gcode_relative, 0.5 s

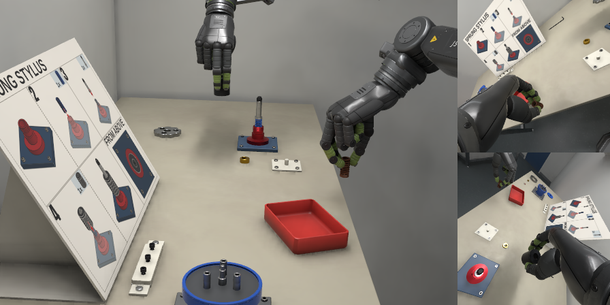R 594 -155 158, 0 0 -100, 20 98 0, 26, tips 15 25 124, 24 65 125, 7 67 125, -10 43 55, -22 42 51. L 413 143 91, 0 0 -100, -100 0 0, 8, tips 15 -34 124, 24 -56 125, 6 -58 125, -10 -43 56, -22 -42 51. Base. Camera 729 1066 427, -12 -94 -33, -99 11 3

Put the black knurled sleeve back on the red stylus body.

T1 G91 G1 X-46.8 Y-23.2 Z2.4 A0.0 B0.0 C12.3 S11.4
T2 G91 G1 X0.0 Y0.0 Z0.0 A0.0 B0.0 C0.0 S0.0
